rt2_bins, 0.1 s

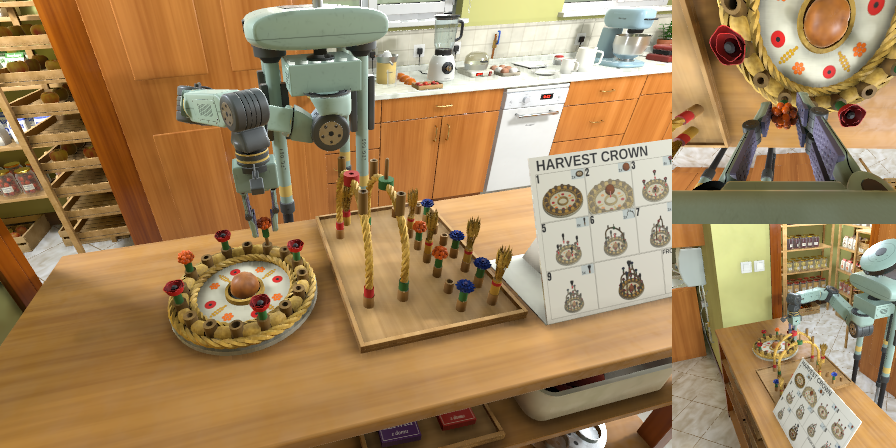R 561 -220 104, 0 0 -100, 0 -100 0, 30. Base. Camera 1245 -202 522, -82 17 -54, 23 97 -4

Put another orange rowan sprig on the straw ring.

0 128 128 125 128 128 128 201 128 128 128
